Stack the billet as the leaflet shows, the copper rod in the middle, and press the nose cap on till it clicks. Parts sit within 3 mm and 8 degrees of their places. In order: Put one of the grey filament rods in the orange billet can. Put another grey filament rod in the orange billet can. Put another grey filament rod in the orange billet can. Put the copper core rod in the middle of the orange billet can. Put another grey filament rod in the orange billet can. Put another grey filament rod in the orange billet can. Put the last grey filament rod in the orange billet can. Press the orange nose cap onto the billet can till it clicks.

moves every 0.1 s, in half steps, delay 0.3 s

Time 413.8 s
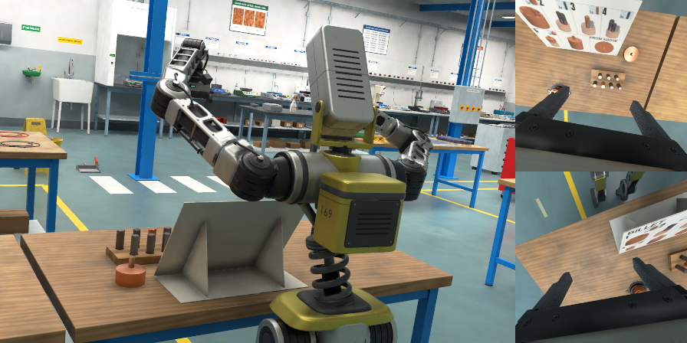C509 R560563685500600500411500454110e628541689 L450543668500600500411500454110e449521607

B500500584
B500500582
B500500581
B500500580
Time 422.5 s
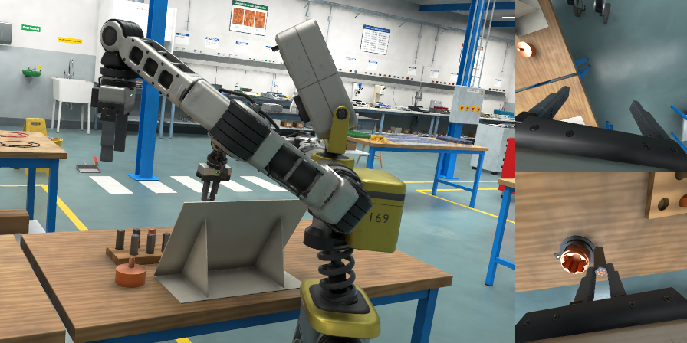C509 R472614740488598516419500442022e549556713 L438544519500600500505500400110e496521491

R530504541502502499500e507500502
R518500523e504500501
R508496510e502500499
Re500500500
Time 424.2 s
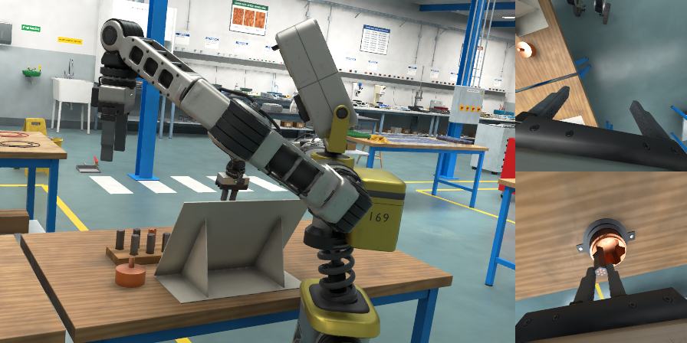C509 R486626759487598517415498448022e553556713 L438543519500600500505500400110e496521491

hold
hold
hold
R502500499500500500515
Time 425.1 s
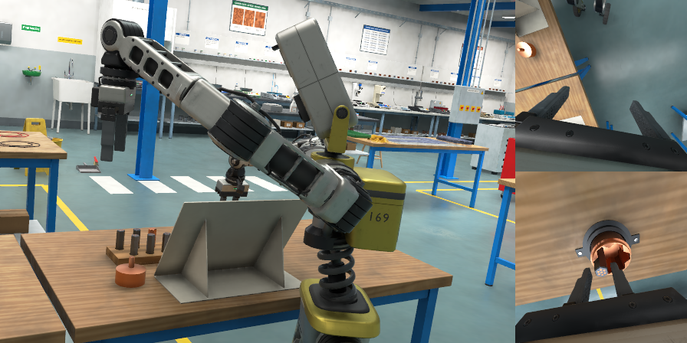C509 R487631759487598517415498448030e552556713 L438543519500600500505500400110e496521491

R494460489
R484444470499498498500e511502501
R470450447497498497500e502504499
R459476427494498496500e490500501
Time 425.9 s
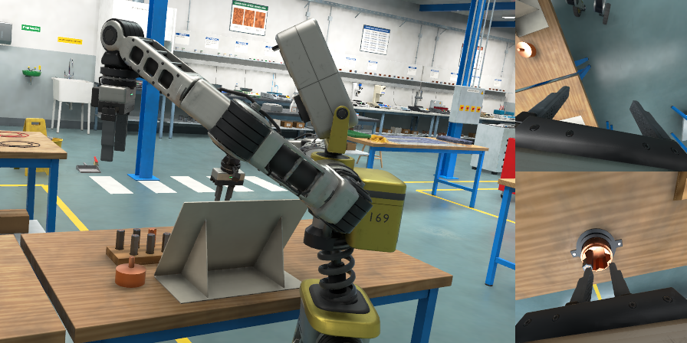C509 R481619748489598514415498447030e553556713 L438543519500600500505500400110e496521491

R448506406492494494500
R450506405492494494500
R452506406494492494500
R453508408494492494500
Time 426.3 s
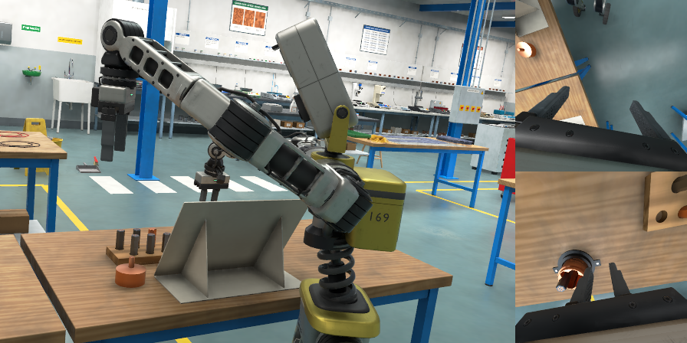C509 R469621728492599510418499443030e544556713 L438543519500600500505500400110e496521491

R451508409492494494500
R448506408492496496500e432502485
R452508413494496496500e432500480
R458516423497496497500e438500478
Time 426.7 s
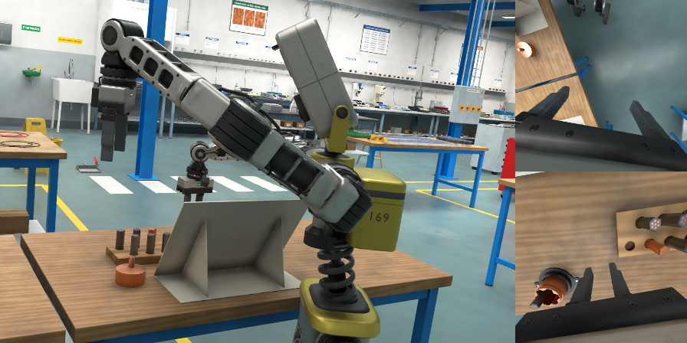C509 R458622708497600505421500439030e531557712 L438543519500600500505500400110e496521491

R469522443497498499500
R481522468
R493518485
hold
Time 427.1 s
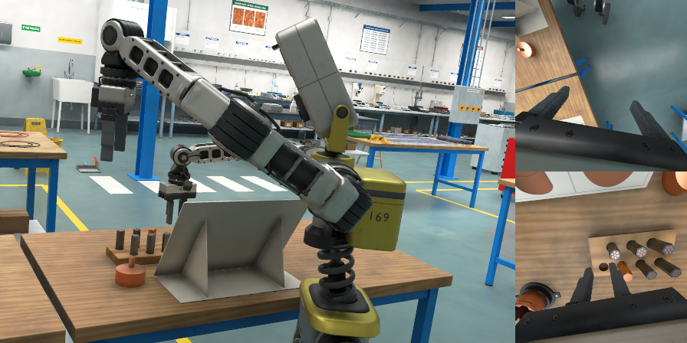C509 R448625689500600501423501436030e517557708 L438543519500600500505500400110e496520491

R500500500500498500500
hold
hold
R496510499
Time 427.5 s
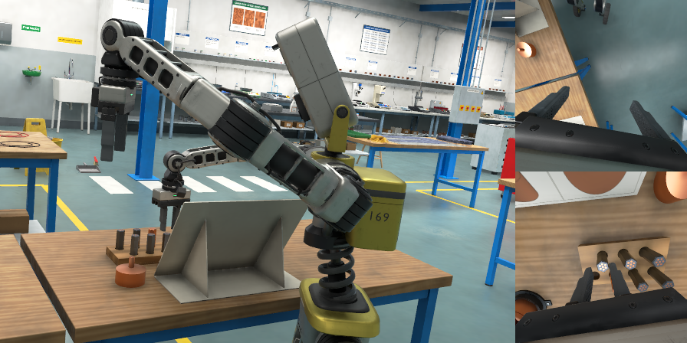C509 R446628684500600500423500436030e513558706 L438543519500600500505500400110e496520491

R491520499
R494520500
R498516501
R500510500
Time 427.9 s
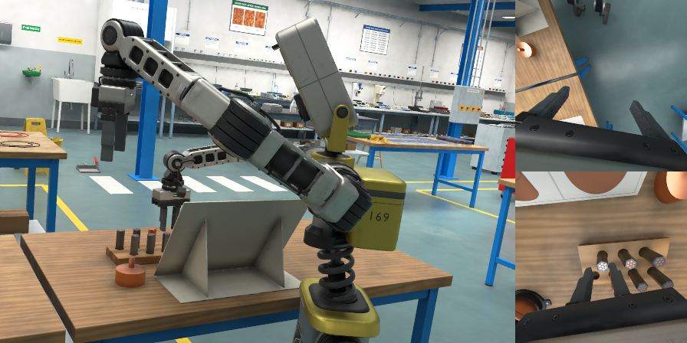C509 R445629684500600500424500436030e512558706 L438543519500600500505500400110e496520491

hold
hold
R501500502500500500470
hold
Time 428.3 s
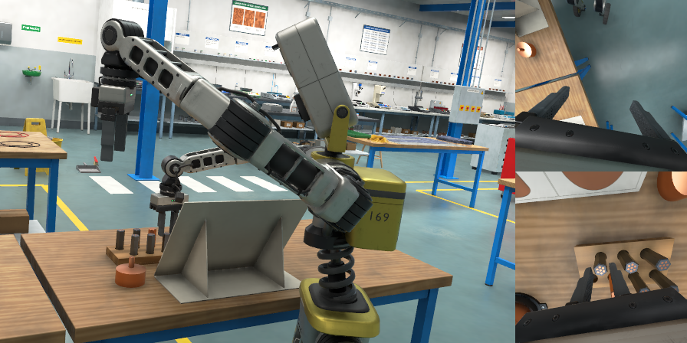C509 R444633684500600500424500435030e511559705 L438543519500600500505500400110e496520491

hold
R500500500
R500496500
R498476501
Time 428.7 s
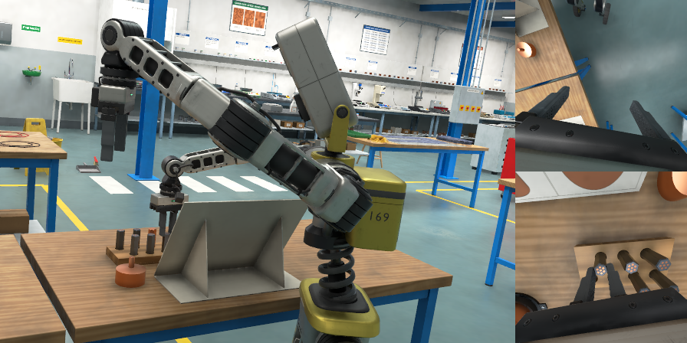C509 R444633684500600500424500435022e511559705 L438543519500600500505500400110e496520491

R499448503
R507428515
R516420535
R526434559500504500500
R534456577
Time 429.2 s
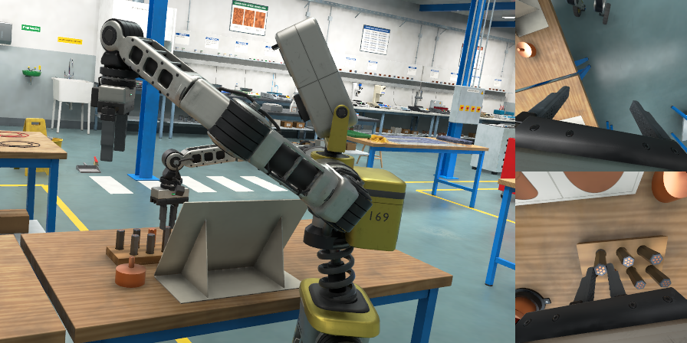C509 R445625685500600500424500435022e512558705 L437543519500600500505500400110e496520491

R540472588500506500500
R542480589500508500500
R543484591500506500500
R541486594500506500500
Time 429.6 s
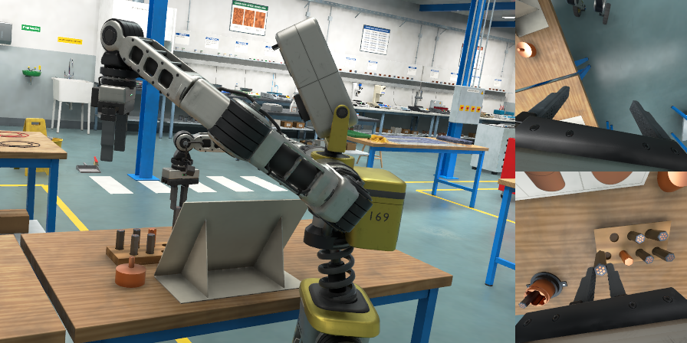C509 R451613699500600500422500437022e521555709 L438543519500600500505500400110e496520491

R541486594500508500500
R541486594500508500500
R540486594500506500500
R538486595502506499500
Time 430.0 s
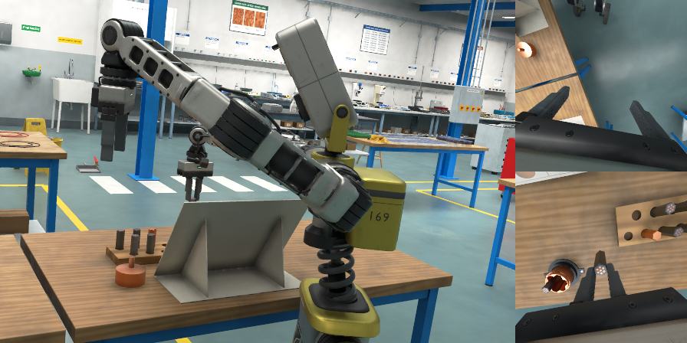C509 R460610719500600500419500442022e531555712 L438543519500600500505500400110e496520491

R539488592502506499500
R538490591502506499500
R535496581
R528502565500502500500
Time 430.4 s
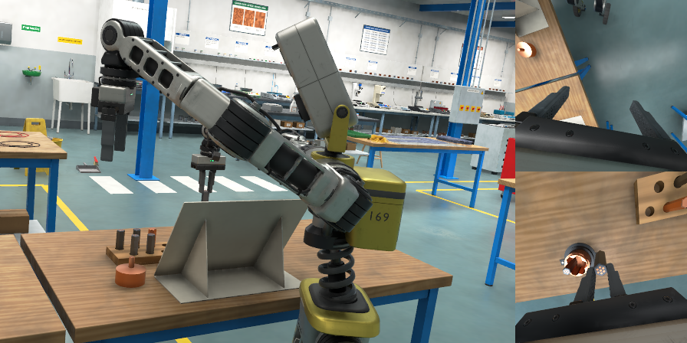C509 R469607740500600499416500446022e535555713 L438543519500600500505500400110e496520491

R518504542
R510502524
R504498511502500499500
hold
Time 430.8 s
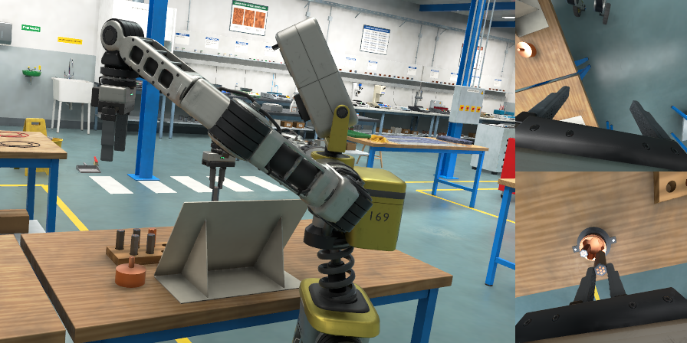C509 R476607756500600499415499448022e533555712 L438543519500600500505500400110e496520491

R497498499
hold
R500500500
R500508500
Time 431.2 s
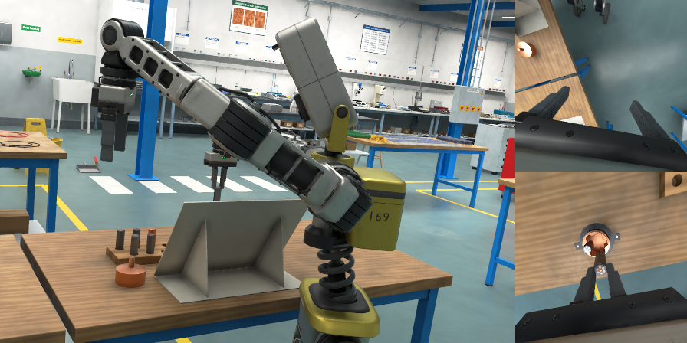C509 R477607759500600500415500448022e532555712 L438543519500600500505500400110e496520491

R499516498501500502500
R499520498
R502522499
R502522499
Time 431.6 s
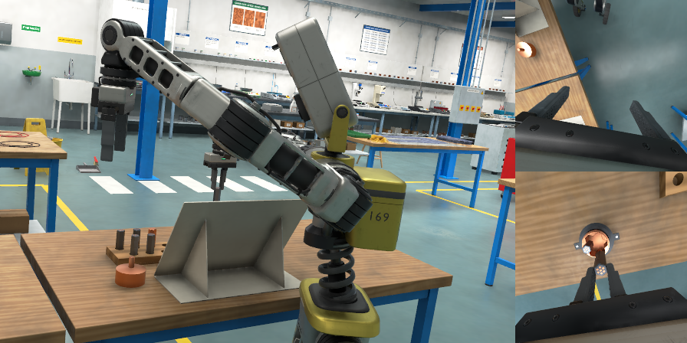C509 R476609759500600500415500448022e531555712 L438543519500600500505500400110e496520491

R502522499
R502524499
R500528500
R499538503
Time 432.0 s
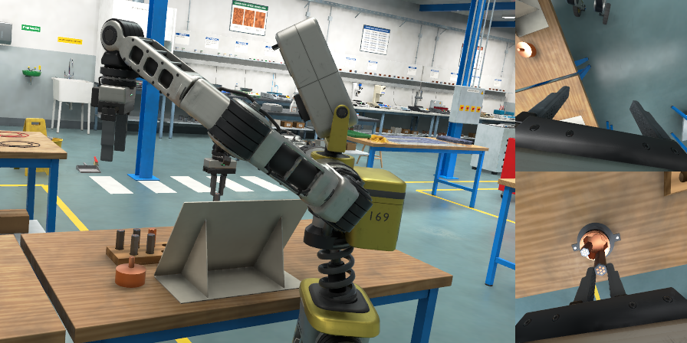C509 R477615759499600500415499448022e532556712 L438543519500600500505500400110e496520491

R499546503
R499546503
R498538501502500499500
R498526501
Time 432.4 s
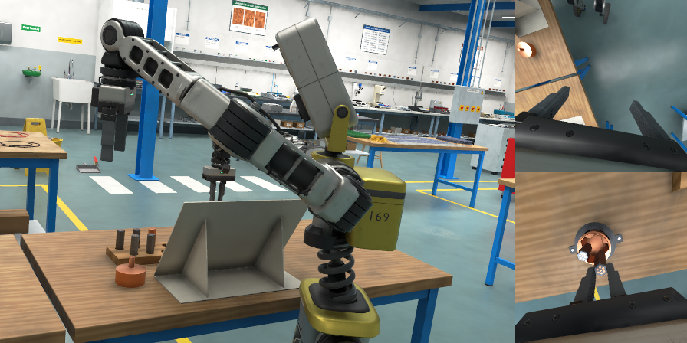C509 R477622759499600500415499448022e531557712 L438543519500600500505500400110e496520491

R498516501
hold
R498500501
hold
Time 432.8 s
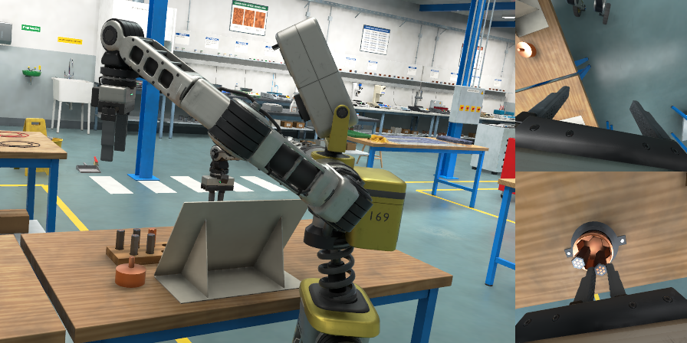C509 R476630759500600500415500448022e529559711 L438543519500600500505500400110e496520491

hold
R498500501500500500514
R498500501500500500508
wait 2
R502492499
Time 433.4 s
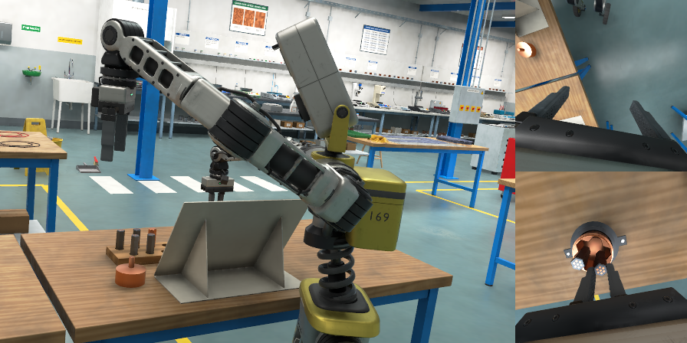C509 R476631759500600500415500448029e528559711 L438543519500600500505500400110e496520491

R500478500
R495460491501500502500
R487442473
R477448451503502501500
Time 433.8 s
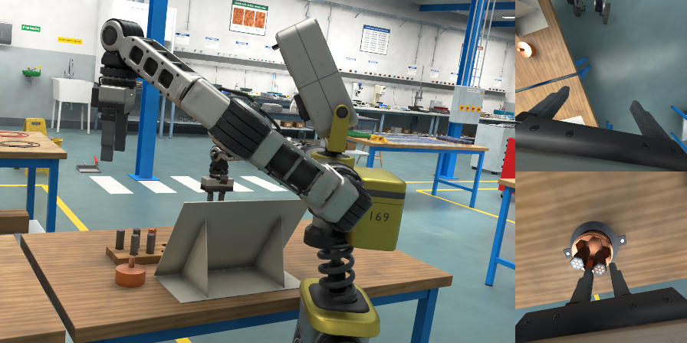C509 R476630759500600500415500448030e528559711 L438543519500600500505500400110e496520491

R466474429504504501500
R457494415505504503500
R452504411505504503500
R452506411505504503500
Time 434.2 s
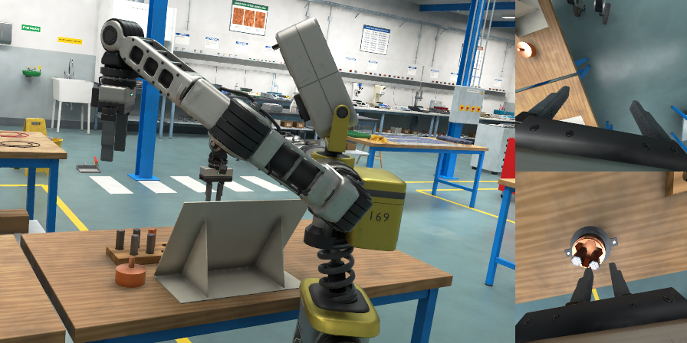C509 R473620753499600502414500448030e533556712 L438543519500600500505500400110e496520491

R452508411505504503500
R454508412505506503500
R452506411506506504500
R452504411506504504500
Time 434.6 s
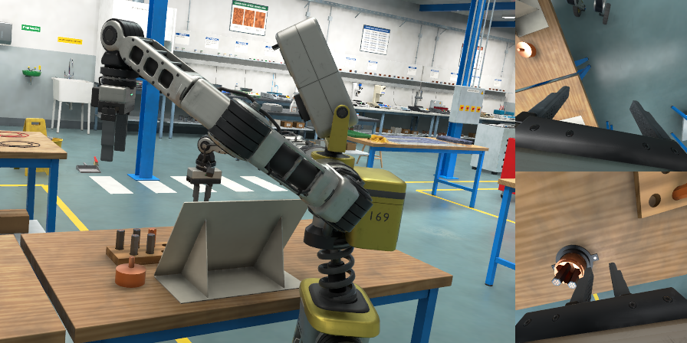C509 R463619734497600506413501451030e534556712 L438543519500600500505500400110e496520491

R452506413505504503500e453502490
R454506412505506503500e449500485
R453504410506504504500
R455508409505504503500
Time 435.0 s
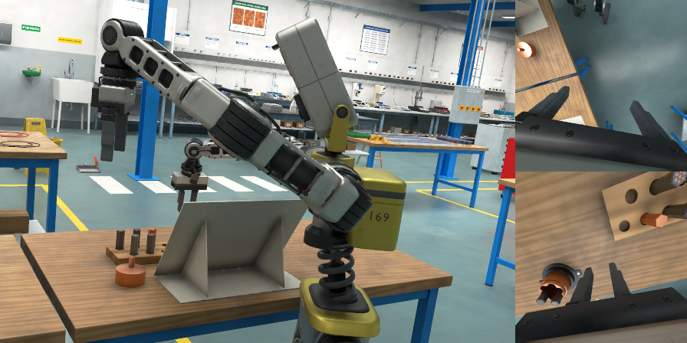C509 R453621714495599511411500454030e527558711 L438543519500600500505500400110e496520491

R455510409505504503500
R457512415505504503500
R462516424503502503500
R471518444
